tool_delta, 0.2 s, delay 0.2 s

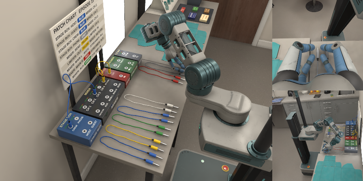R 297 871 1131, 65 72 -26, -73 49 -47, 32, tips 0 -26 158, 25 0 157, 0 26 158, -26 0 157. Base. Camera 1758, 1 68 73, 100 -2 0

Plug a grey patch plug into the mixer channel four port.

R496503504500500500501i501500500m500500500r500500500 B500500500
